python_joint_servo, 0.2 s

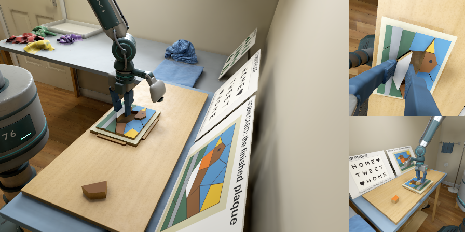R joints -41 37 118 -1 26 120, 387 308 62, 0 -1 -100, 98 19 0, 25. Torso joints 255. Camera 887 -199 554, -41 71 -58, 83 55 9
arm.servo_j([-0.715, 0.638, 2.061, -0.010, 0.446, 2.099])
arm.gripper.move(0.025)
torso.move(0.255)

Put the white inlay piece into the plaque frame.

arm.servo_j([-0.711, 0.643, 2.060, 0.009, 0.440, 2.069])
arm.gripper.move(0.023)
